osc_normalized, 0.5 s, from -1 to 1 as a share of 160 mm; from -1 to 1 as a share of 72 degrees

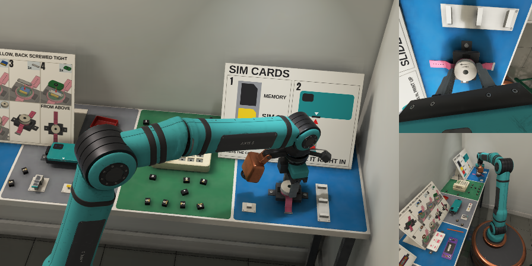R 654 -419 37, 0 0 -100, -76 -65 0, 50. Camera -457 -722 1312, 63 35 -69, 50 -87 2

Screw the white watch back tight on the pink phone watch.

[-0.002, 0.004, -0.001, 0.001, 0.001, -0.024, 0.22]
